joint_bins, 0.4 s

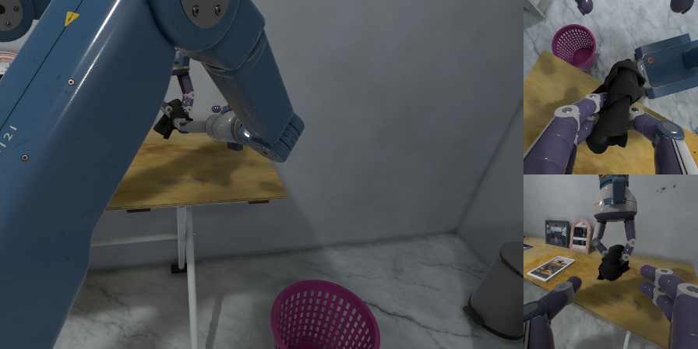R joints 144 1 101 92 -67 -46, 611 -14 1021, 30 92 -26, 95 -31 0, 75, tips 0 -47 146, 12 45 147, -12 45 147. L joints 127 -6 44 23 -87 -16, 660 92 986, -11 -32 -94, -95 32 0, 1, tips 0 15 144, 12 -4 147, -12 -3 143. Torso joints 597. Camera 89 -451 1316, 75 40 -53, 52 -85 10

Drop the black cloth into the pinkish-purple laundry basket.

121 115 122 141 126 127 152 128 128 128 128 128 128 128 128 128 128 128 128 128 128 128 0 128 128 128 128 128 128 128 128 128 128
